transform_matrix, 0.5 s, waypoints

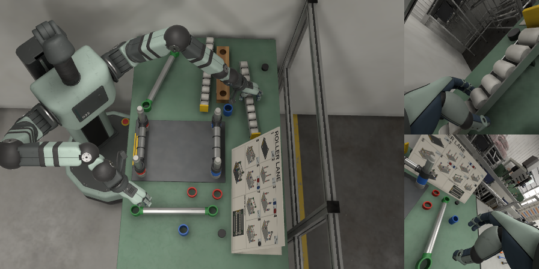R 540 -103 243, 0 0 -100, 97 26 0, 54, tips 13 6 105, 20 73 106, 5 72 106, -9 34 55. L 485 534 38, 0 0 -100, -62 -78 0, 58, tips 13 -4 105, 20 -74 106, 5 -75 106, -8 -34 55. Base. Camera 914 -200 1656, -26 27 -93, 69 72 2
right matrix: -0.256 0.967 0.001 0.540 0.967 0.256 0.004 -0.103 0.003 0.002 -1.000 0.243; gripper: 0.054; thumb: 0.013 0.006 0.105; index: 0.020 0.073 0.106; middle: 0.005 0.072 0.106; ring: -0.009 0.034 0.055
left matrix: 0.782 -0.623 0.004 0.485 -0.623 -0.782 -0.003 0.534 0.005 0.000 -1.000 0.038; gripper: 0.058; thumb: 0.013 -0.004 0.105; index: 0.020 -0.074 0.106; middle: 0.005 -0.075 0.106; ring: -0.008 -0.034 0.055
base: 0.000 0.000 0.000

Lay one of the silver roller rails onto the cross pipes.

right matrix: -0.263 0.965 0.003 0.540 0.965 0.263 0.005 -0.103 0.004 0.005 -1.000 0.243; thumb: 0.013 0.007 0.105
left matrix: 0.782 -0.623 -0.001 0.485 -0.623 -0.782 0.004 0.534 -0.003 -0.003 -1.000 0.039; gripper: 0.028; thumb: 0.013 -0.020 0.105; index: 0.020 -0.059 0.106; middle: 0.005 -0.058 0.106
base: 0.000 0.000 -0.001
